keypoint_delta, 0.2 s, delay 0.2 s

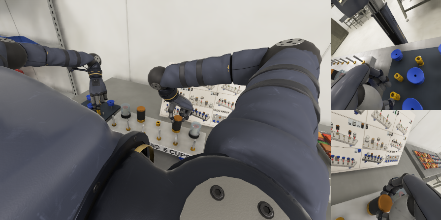R 84 373 500, -1 100 0, 91 1 41, 30, tips 15 23 124, 24 68 126, 5 68 125, -10 42 56, -22 42 51. L -313 430 644, 0 100 0, -36 0 93, 24, tips 15 -27 124, 23 -66 126, 6 -66 125, -10 -40 66, -21 -39 59. Base. Camera 489, 5 55 83, 100 -8 0

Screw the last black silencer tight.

R499500500516501535488501461t500512497i499492498m501494498r500499501l500500500 L500499499497501505501501496t500500500i500500500m500500500r500500500l501500499 B500500500
